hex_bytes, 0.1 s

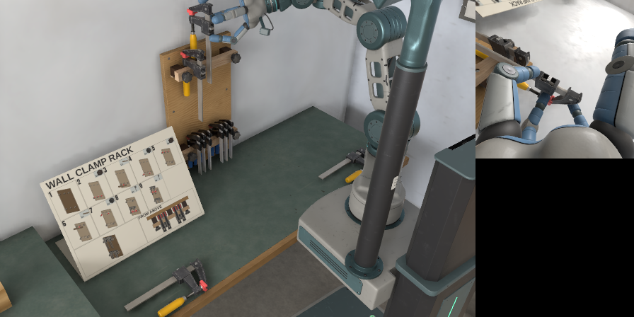R -77 538 1328, -96 23 -16, -27 -91 30, 83, tips 0 -50 157, 123 0 139, 0 52 157, -28 0 160. Base. Camera 1119, 0 61 79, 100 0 0

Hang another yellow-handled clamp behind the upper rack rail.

7E67F3813800800800936800800800800800800800800800800800800800800800
